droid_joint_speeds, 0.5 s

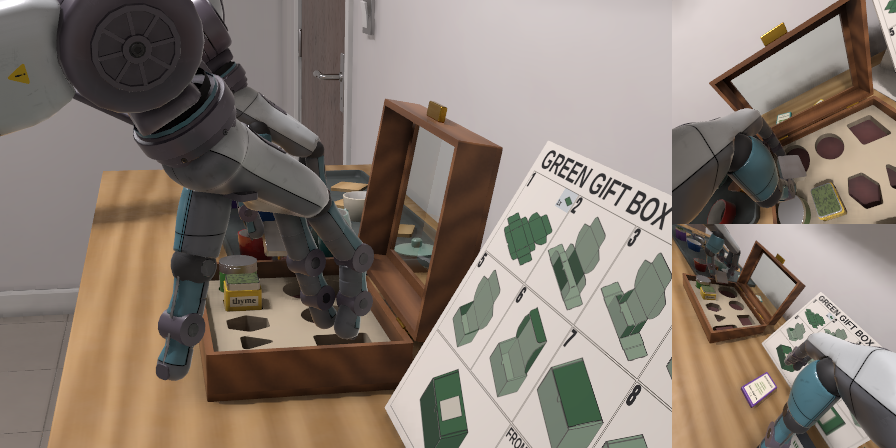R joints 97 88 -50 99 105 -69 -22, 647 -565 165, 0 0 -100, 85 53 0, 119, tips 21 -14 152, 30 130 154, 6 130 155. L joints 136 24 -97 109 67 -83 95, 721 -77 115, -5 -5 -100, -99 -12 5, 22, tips 22 -29 153, 22 -88 154, 9 -56 78. Torso joints 355. Base. Camera 582 -1235 423, 17 95 -26, 98 -17 1

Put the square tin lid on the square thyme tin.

[-0.01, 0.00, -0.01, 0.00, 0.00, 0.01, 0.00, 0.00, 0.000, 0.000, 0.000, 0.000, 0.000, 0.000, 0.000, 0.000, 0.000, -0.20, 0.27, 0.13, 0.26, -0.23, 0.41, 0.23, 0.94, 0.000, 0.000, 0.000, 0.000, 0.000, 0.000, 0.000, 0.000, 0.000, 0.005, 0.000, 0.000, 0.000]
